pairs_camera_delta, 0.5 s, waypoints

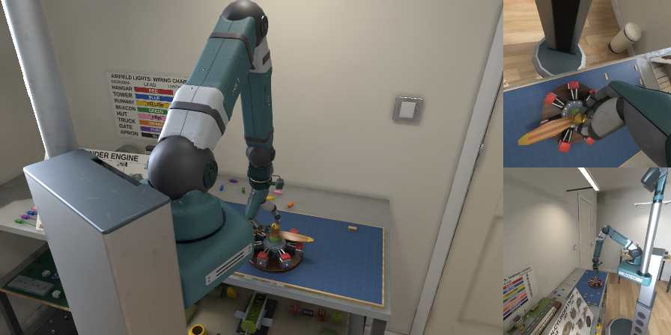R 62 171 1111, 59 65 48, -78 62 12, 19, tips 14 29 124, 24 61 126, 6 65 126. Base. Camera 794, -1 -89 -47

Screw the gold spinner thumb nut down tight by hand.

position x=+4 y=-2 z=+6 rotation rx=+0.5 ry=+56.6 rz=+29.4 grip=-14 thumb thumb_x=+2 thumb_y=+6 thumb_z=-1 index index_x=+0 index_y=-2 index_z=-1 middle middle_x=+0 middle_y=-6 middle_z=-2 | base forward=+0 left=+0 turn_left=+0.0
